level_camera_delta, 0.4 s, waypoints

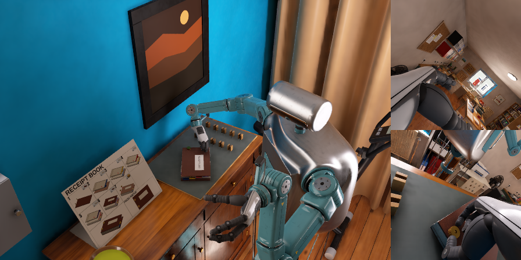R 2 1296 1595, 0 100 0, 33 0 -94, 13, tips 18 27 107, 18 67 108, 7 43 74. L 17 728 636, -99 0 -11, -11 0 99, 96, tips 15 12 123, 21 -106 124, 4 -106 125. Base. Camera 1339, -2 59 81, 100 3 0

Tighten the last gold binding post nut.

R500500500500502500494t500504498i500493498m500500500 L500500500 B500500500
